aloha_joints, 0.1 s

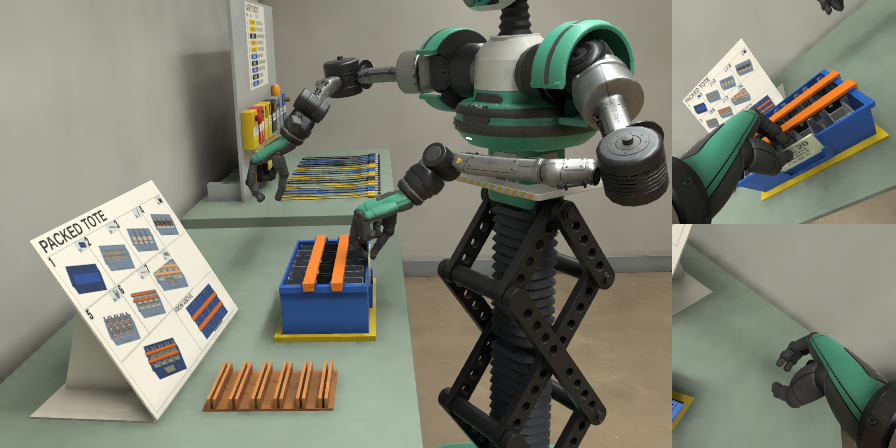R joints 87 63 -95 118 47 -85 95, 480 -265 177, 0 0 -100, 82 -58 0, 24, tips 15 27 124, 23 66 125, 6 66 125, -10 40 66, -21 39 60. L joints 47 56 -72 129 25 -55 51, 410 65 114, 15 -10 -98, -85 49 -18, 0, tips 15 -40 123, 23 -52 126, 6 -52 125, -10 -43 55, -22 -42 51. Torso joints 356. Base. Camera 1036 1193 507, -43 -87 -25, -89 45 -4
[0.828, 0.972, -1.254, 2.249, 0.436, -0.953, 0.890, 0.00, 0.015, -0.040, 0.123, 0.023, -0.052, 0.126, 0.006, -0.052, 0.125, -0.010, -0.043, 0.055, -0.022, -0.042, 0.051, 1.522, 1.099, -1.651, 2.058, 0.820, -1.484, 1.652, 0.25, 0.015, 0.027, 0.124, 0.023, 0.066, 0.125, 0.006, 0.066, 0.125, -0.010, 0.040, 0.066, -0.021, 0.039, 0.060, 0.356, 0.000, 0.000, 0.000]

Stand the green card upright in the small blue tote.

[0.725, 1.019, -1.237, 2.281, 0.215, -0.837, 0.994, 0.00, 0.022, -0.076, 0.102, 0.018, -0.029, 0.113, 0.004, -0.034, 0.114, -0.010, -0.044, 0.055, -0.022, -0.042, 0.051, 1.522, 1.099, -1.652, 2.057, 0.820, -1.483, 1.652, 0.25, 0.015, 0.027, 0.124, 0.023, 0.066, 0.125, 0.006, 0.065, 0.125, -0.010, 0.040, 0.066, -0.021, 0.039, 0.060, 0.356, 0.000, 0.000, 0.000]
